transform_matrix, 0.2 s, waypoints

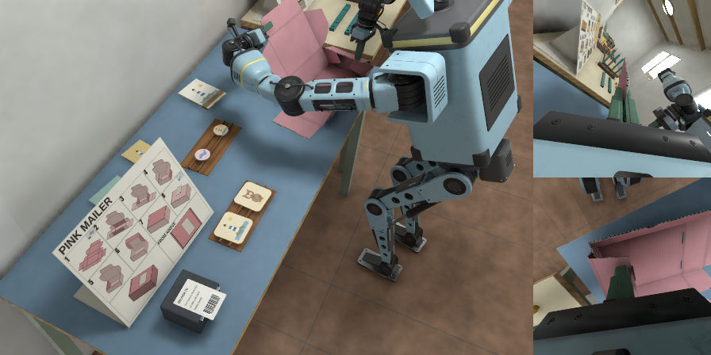R 365 -79 925, 1 14 -99, 0 99 14, 0. L 660 86 1028, 0 -100 -2, -81 -1 59, 2. Base. Camera -253 1346 2041, 38 -52 -77, -81 -59 0
right matrix: -1.000 -0.001 0.006 0.365 0.000 0.990 0.141 -0.079 -0.006 0.141 -0.990 0.925; gripper: 0.000
left matrix: 0.586 -0.811 0.002 0.660 -0.012 -0.011 -1.000 0.086 0.810 0.586 -0.016 1.028; gripper: 0.002
base: 0.000 0.000 0.000

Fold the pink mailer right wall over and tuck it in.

right matrix: -1.000 0.000 0.004 0.365 0.001 0.992 0.130 -0.079 -0.004 0.130 -0.991 0.924
left matrix: 0.487 -0.873 0.003 0.638 -0.010 -0.010 -1.000 0.082 0.873 0.487 -0.014 1.048; gripper: 0.005
